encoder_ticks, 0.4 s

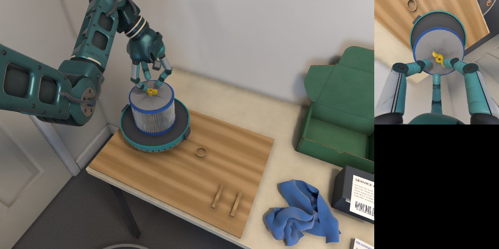R joints -16 27 83 -41 -104 -105, 531 56 233, 0 0 -100, -32 95 0, 32, tips 0 -24 152, 21 12 153, -21 12 152. Torso joints 839. Base. Camera 51 -294 747, 57 28 -78, 43 -90 -1
1867,2361,2988,1580,870,848,32,0,-24,152,21,12,153,-21,12,152,839,0,0,2048

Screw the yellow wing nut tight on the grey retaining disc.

1892,2271,3140,1713,1050,500,32,0,-24,152,21,12,153,-21,12,152,839,0,0,2048
